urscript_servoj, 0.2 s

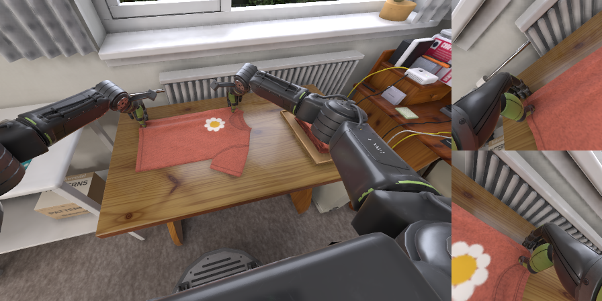R joints 74 27 -75 59 51 -58 39, 695 -199 25, 2 0 -100, 100 -2 2, 23, tips 15 27 124, 20 65 126, 4 67 125, -14 69 123, -29 71 111. L joints 85 25 -98 59 64 -50 46, 693 172 24, 1 0 -100, -100 1 -1, 22, tips 16 -29 124, 22 -66 127, 4 -67 126, -14 -72 124, -29 -70 111. Torso joints 285. Base. Head -14 52. Camera 97 -19 507, 60 -15 -79, -25 -97 0
servoj([1.2992, 0.4683, -1.3138, 1.0381, 0.8954, -1.0089, 0.6829]) # right
rq_move(193) # right
set_thumb([0.015, 0.027, 0.124]) # right
set_index([0.020, 0.065, 0.126]) # right
set_middle([0.004, 0.067, 0.125]) # right
set_ring([-0.014, 0.069, 0.123]) # right
set_little([-0.029, 0.071, 0.111]) # right
servoj([1.4839, 0.4335, -1.7055, 1.0310, 1.1223, -0.8668, 0.8032]) # left
rq_move(197) # left
set_thumb([0.016, -0.029, 0.124]) # left
set_index([0.022, -0.066, 0.127]) # left
set_middle([0.004, -0.067, 0.126]) # left
set_ring([-0.014, -0.072, 0.124]) # left
set_little([-0.029, -0.070, 0.111]) # left
set_torso([0.285])
set_base([0.000, 0.000, 0.0000])
set_head([-0.2484, 0.9004])

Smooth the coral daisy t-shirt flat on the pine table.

servoj([1.3019, 0.4576, -1.3115, 1.0165, 0.8998, -1.0024, 0.6707]) # right
rq_move(124) # right
set_thumb([0.015, 0.014, 0.124]) # right
set_index([0.021, 0.078, 0.125]) # right
set_middle([0.004, 0.078, 0.125]) # right
set_ring([-0.013, 0.078, 0.122]) # right
set_little([-0.028, 0.078, 0.110]) # right
servoj([1.4821, 0.4231, -1.7002, 1.0063, 1.1316, -0.8634, 0.7846]) # left
rq_move(125) # left
set_thumb([0.015, -0.014, 0.124]) # left
set_index([0.022, -0.079, 0.125]) # left
set_middle([0.004, -0.078, 0.125]) # left
set_ring([-0.012, -0.077, 0.121]) # left
set_little([-0.027, -0.079, 0.110]) # left
set_base([0.000, 0.000, -0.0001])
